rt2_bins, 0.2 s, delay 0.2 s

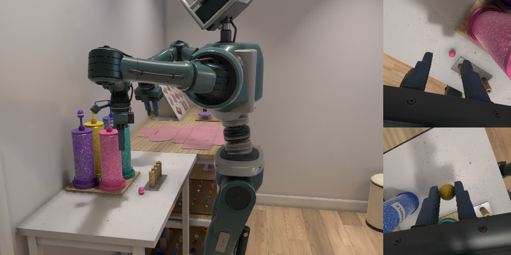R 357 -222 241, -8 -33 -94, -98 20 1, 23. L 371 134 204, 0 1 -100, 34 -94 -1, 43. Base. Camera -74 1303 587, 16 -95 -25, -99 -17 0

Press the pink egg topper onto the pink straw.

0 154 151 146 127 128 152 229 119 117 109 129 129 157 155 128 128 128
